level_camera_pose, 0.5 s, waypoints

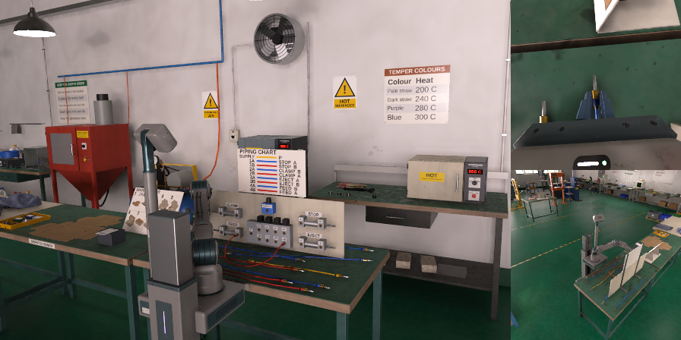R -415 775 2403, -43 87 25, 49 0 87, 14. Base. Camera 1625, 0 16 99, 100 3 0
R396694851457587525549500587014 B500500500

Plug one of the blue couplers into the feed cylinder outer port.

R399681845465587536572500570000
